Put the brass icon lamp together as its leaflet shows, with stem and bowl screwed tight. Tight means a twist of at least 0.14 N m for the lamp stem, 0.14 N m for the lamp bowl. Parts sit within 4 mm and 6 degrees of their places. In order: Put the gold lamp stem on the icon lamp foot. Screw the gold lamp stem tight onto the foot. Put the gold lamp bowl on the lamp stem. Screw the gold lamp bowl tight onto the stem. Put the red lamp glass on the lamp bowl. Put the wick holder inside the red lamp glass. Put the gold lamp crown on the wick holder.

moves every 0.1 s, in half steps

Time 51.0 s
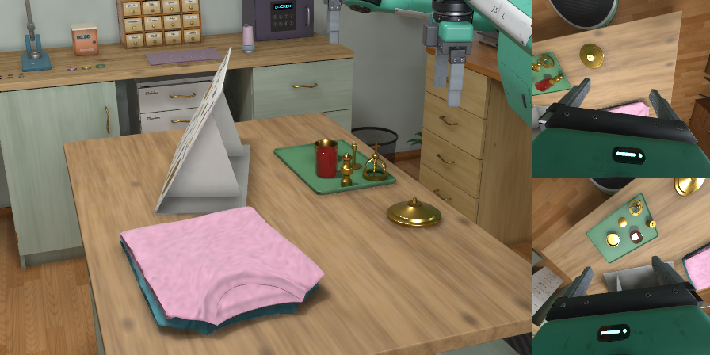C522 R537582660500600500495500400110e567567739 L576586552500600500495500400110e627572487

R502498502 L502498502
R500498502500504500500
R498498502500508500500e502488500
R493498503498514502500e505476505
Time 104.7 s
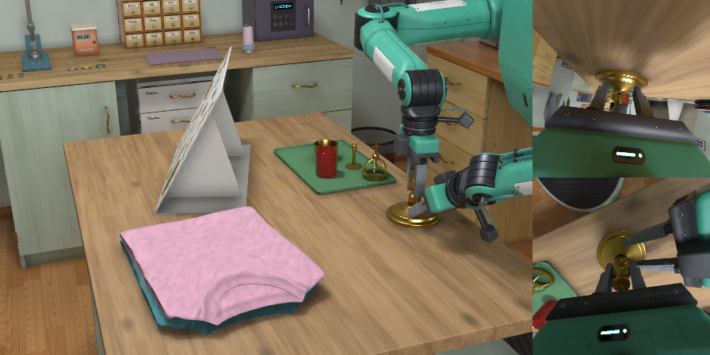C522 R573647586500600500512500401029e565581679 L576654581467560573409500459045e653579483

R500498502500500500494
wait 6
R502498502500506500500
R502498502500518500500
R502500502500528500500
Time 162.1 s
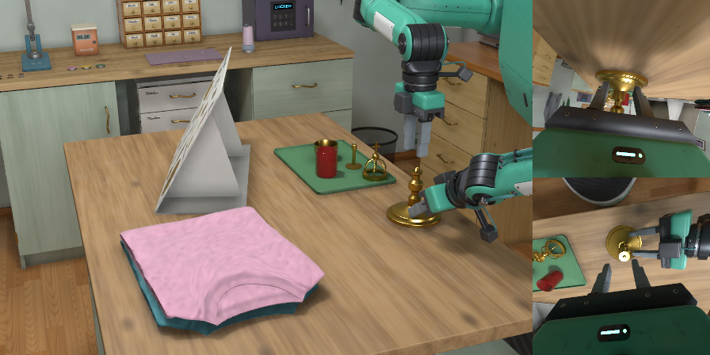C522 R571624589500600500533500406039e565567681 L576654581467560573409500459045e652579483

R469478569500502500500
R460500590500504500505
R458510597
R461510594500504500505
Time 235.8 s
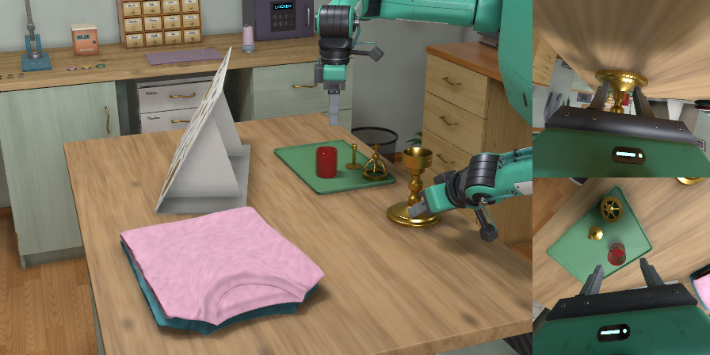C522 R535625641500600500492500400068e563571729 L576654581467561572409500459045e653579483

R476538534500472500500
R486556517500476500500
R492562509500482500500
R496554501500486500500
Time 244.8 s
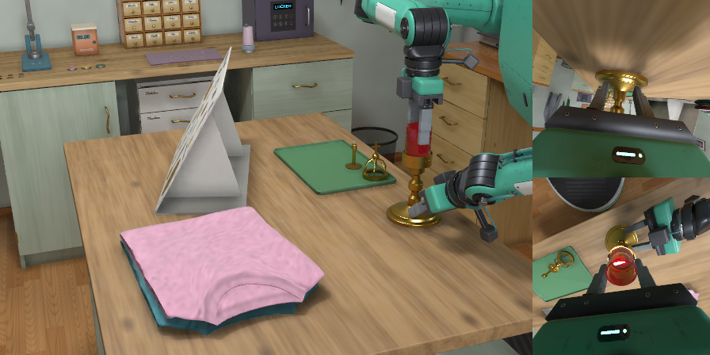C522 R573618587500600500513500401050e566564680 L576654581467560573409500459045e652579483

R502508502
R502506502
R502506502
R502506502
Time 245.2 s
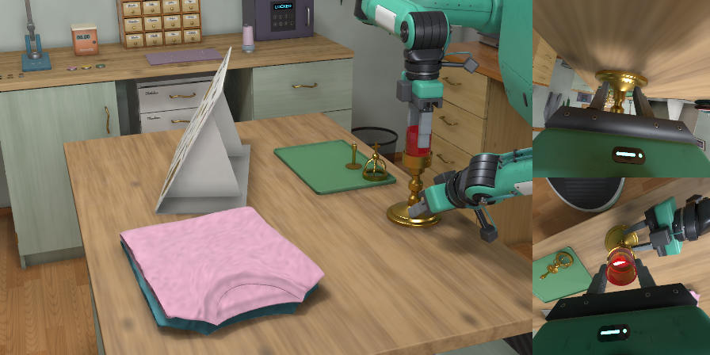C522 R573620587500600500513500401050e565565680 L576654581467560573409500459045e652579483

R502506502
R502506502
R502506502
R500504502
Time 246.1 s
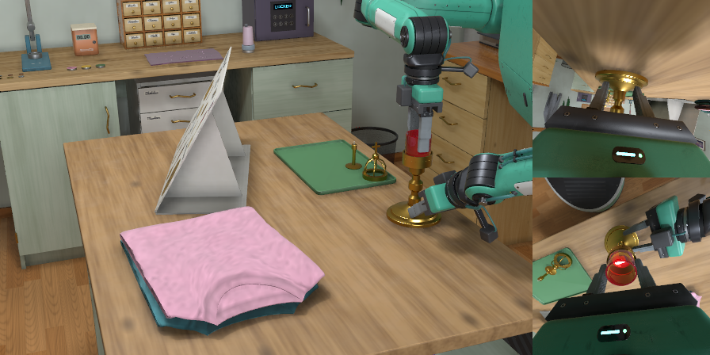C522 R573622587500600500513500401050e565566680 L576654581467560573409500459045e652579483

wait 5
R499498504
R500500502
hold
R502502502
hold
hold
hold
R500500502
hold
hold
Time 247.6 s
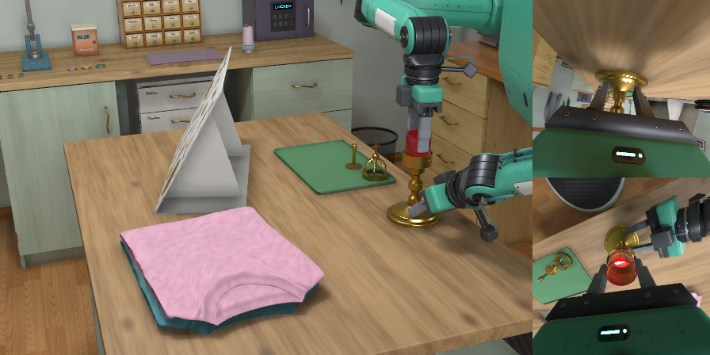C522 R573622587500600500512500401050e565566680 L576654581467560573409500459045e652579483

hold
R500500502500500500514
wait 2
R502498502
hold
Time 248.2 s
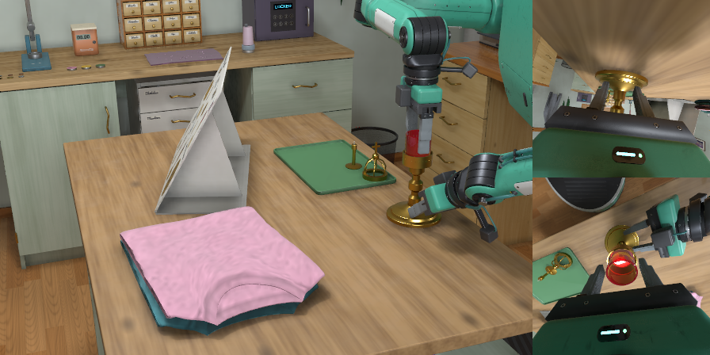C522 R572622587500600500512500401064e565566680 L576654581467561573409500459045e652579483

hold
hold
R502486500
R500470500
R500452502
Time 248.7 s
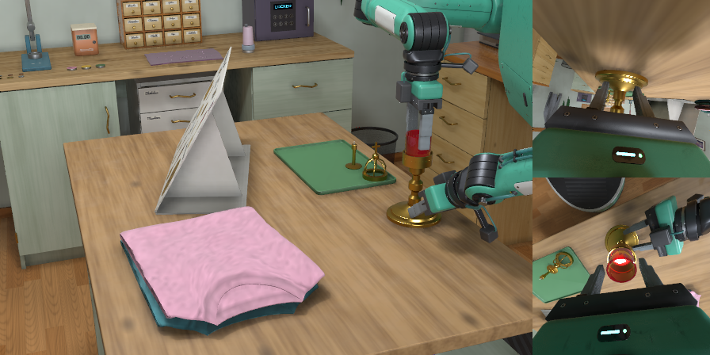C522 R572619587500600500512500401064e566565680 L576654581467561573409500459045e652579483

R499440506
R497434514
R495442525500500500495
R485470550
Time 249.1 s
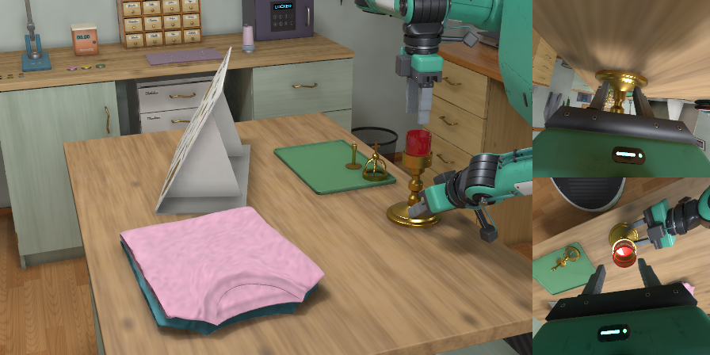C522 R572607589500600500513500401059e566558682 L576654581467560573409500459045e652579483

R476502573500500500495
R473518586 L502510502
R475524589500500500495
R474524593
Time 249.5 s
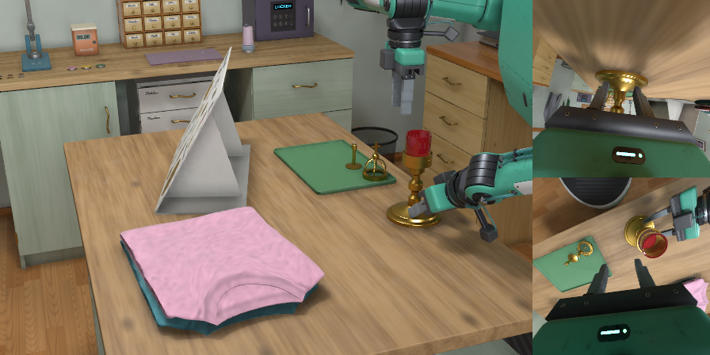C522 R566609606500600499513499401049e563560699 L576654581467561572409500459045e653579483

R473522595502500500495
R473520595
R474520591500500498495 L502512500
R473520588
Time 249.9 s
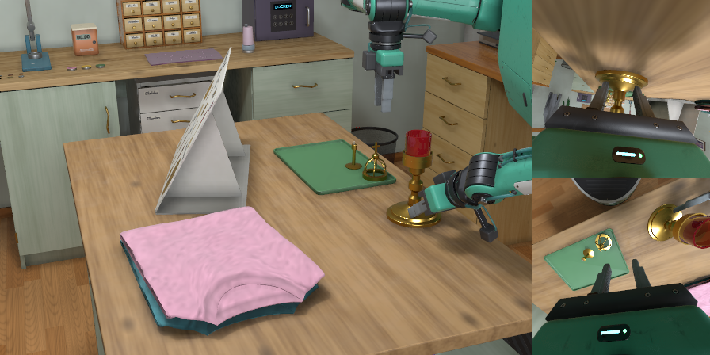C522 R561613623500600500513500401039e562564719 L576654581467561572409500459045e653579483

R473522588500500500495
R472524590
R473526595502502500496
R475534589
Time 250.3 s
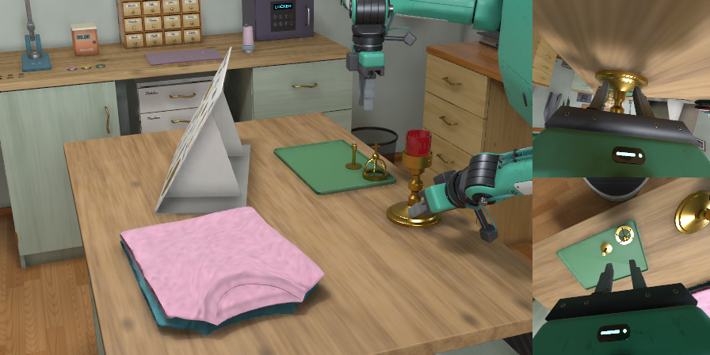C522 R555618643500600499513499401030e566569738 L576654581467561573409500459045e653579483

R478542573500500500500
R488556545
R497570522e506534520
R501566506e501528504
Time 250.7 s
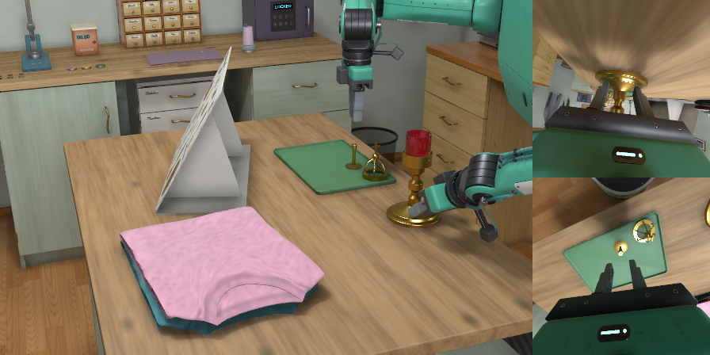C522 R551631656500600499512499401030e569575747 L576654581467561572409500459045e652579483

R501558504
R500544502
R502530498
R502516498
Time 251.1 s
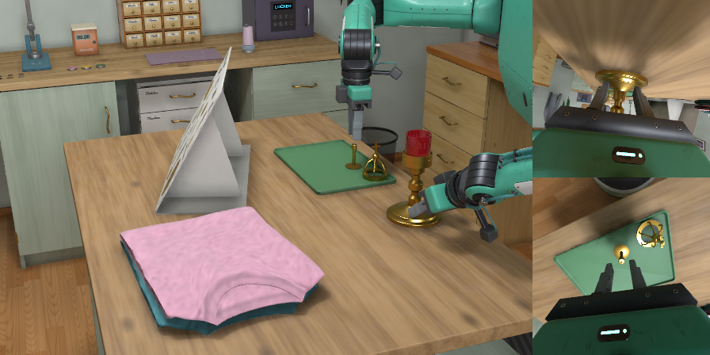C522 R551641656500600500512500401030e569580747 L576654581467561573409500459045e653579483

L502510500
hold
hold
R500500500 L502512502
R500504500500500500497
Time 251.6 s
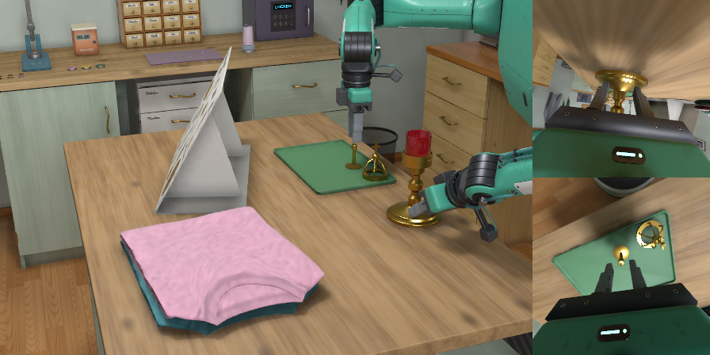C522 R551642656500600500512500401030e569581747 L576654581467561572409500459045e653579483

R500510502
R500514502
R498514502
R498514502
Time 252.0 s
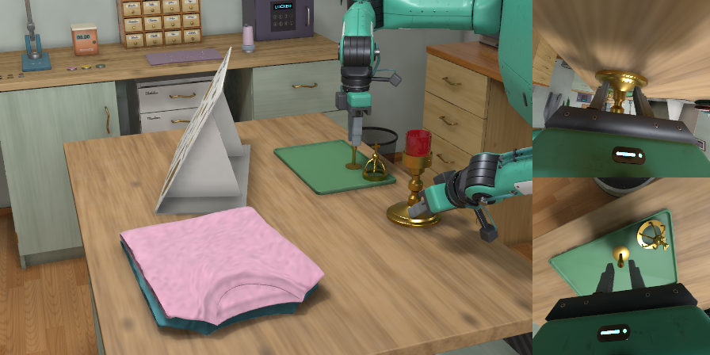C522 R550644656500600500512500401027e569582747 L576654581467561572409500459045e653579483

R500512502
R500510500500500500497
R500508500
R500506500
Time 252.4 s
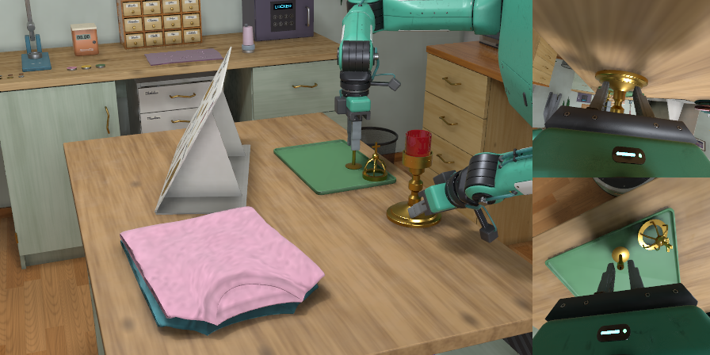C522 R550647656500600500512500401024e569583746 L576654581467561572409500459045e653579483

hold
hold
hold
R503500503500500500495
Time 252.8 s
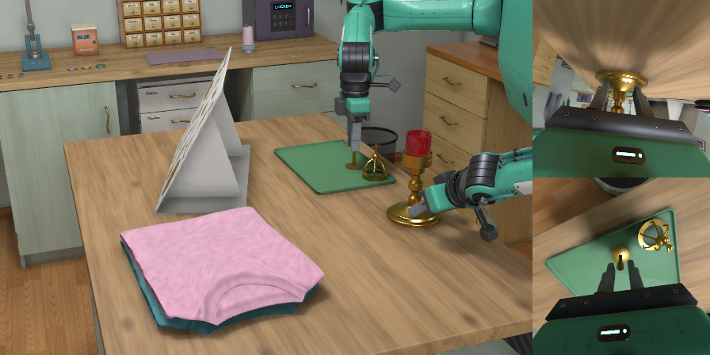C522 R550648655500600500512500401023e569584746 L576654581467561572409500459045e653579483

hold
R503500503
R502500502500500500495
hold
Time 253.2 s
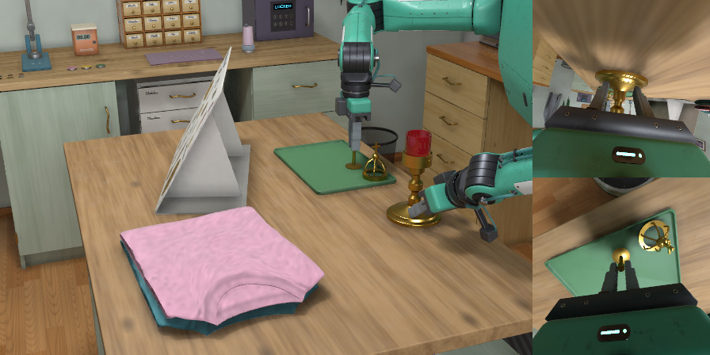C522 R550648656500600500512500401014e569584747 L576654581467561572409500459045e653579483

R502498500500500500496
R502498500
R500498500500500500497
R500500502
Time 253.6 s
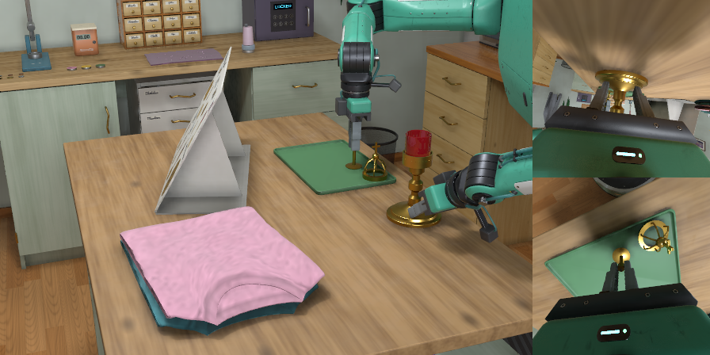C522 R550648656500600500512500401012e569584746 L576654581467561572409500459045e653579483

R502500502500500500497
R502500502500500500497
R502498500500500500497
R500498500500500500497
R500498502500500500497
R502500502500500500497
R502500502500500500497
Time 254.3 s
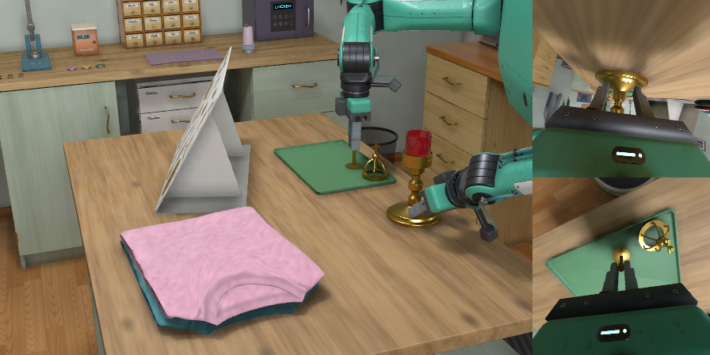C522 R550648656500600500512500401012e569584746 L576654581467561572409500459045e653579483

R502500500500500500497
hold
R500496500500500500497
R500486502500500500497
R500474502500500502497
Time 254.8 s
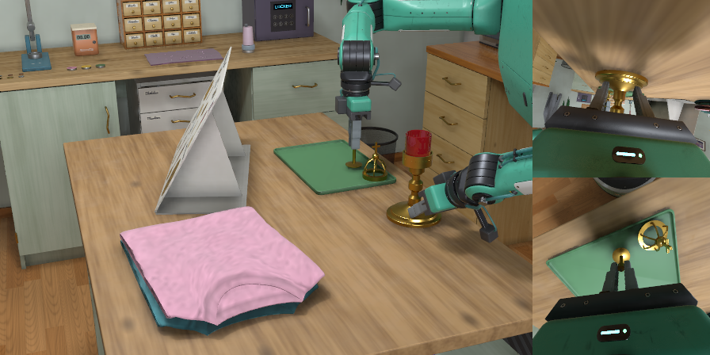C522 R550647656500600501512500401012e569583746 L576654581467561572409500459045e653579483

R502460502500500502497
R502446502500500500497
R502428500500500498497
R502416498500500500497
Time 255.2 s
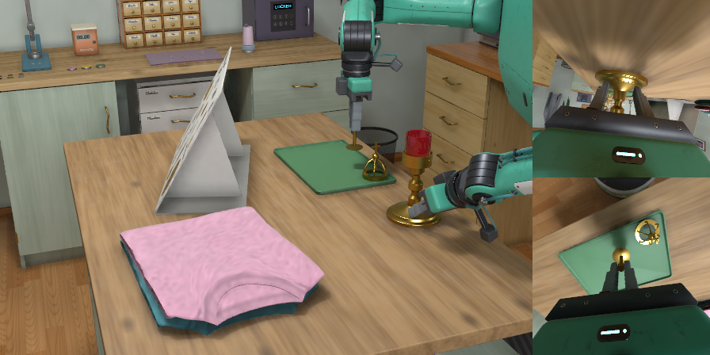C522 R550633656500600500512500401012e569577747 L576654581467561572409500459045e653579483

R504410501500500500497
R504410501500500500497
R504418491500500500497
R509428475500500500497e494458472
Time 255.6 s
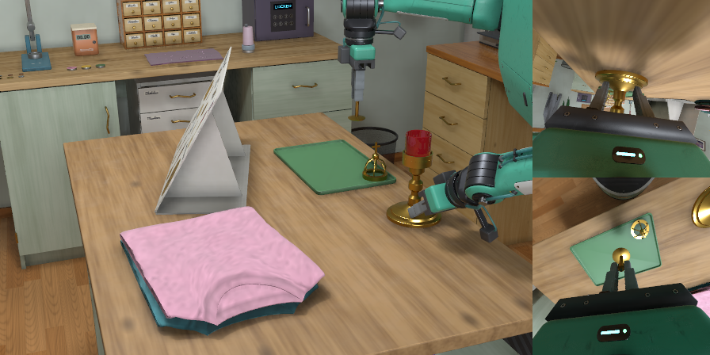C522 R551615654500600500512500401012e569568746 L576654581467561572409500459045e652579483

R516440456500500500497e489460457
R519450439e484464439
R521456431500500500497
R523460429
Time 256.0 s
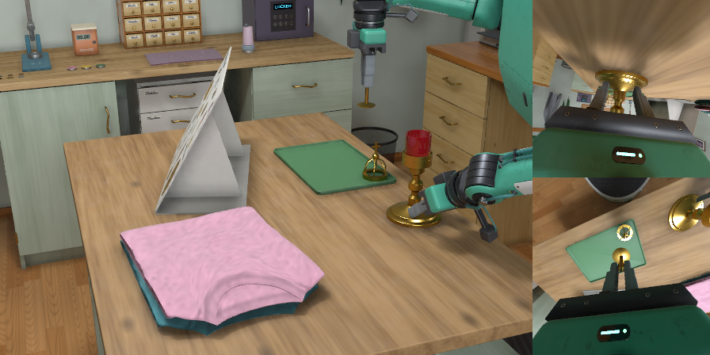C522 R555605641500600501512501401012e566560734 L576654581467561572409500459045e652579483

R526462428
R527462424
R526464420
R526470420
